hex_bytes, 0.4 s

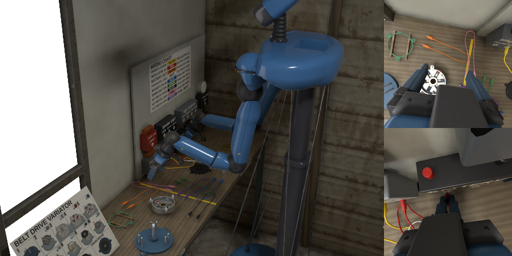R -42 1197 2412, -44 87 22, 44 0 90, 10. L -171 1086 1881, -38 91 19, 44 0 90, 94. Base. Camera 1256, 0 41 91, 100 -1 0

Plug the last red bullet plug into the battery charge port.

802829806800800800FFF800800800800800800000800800800
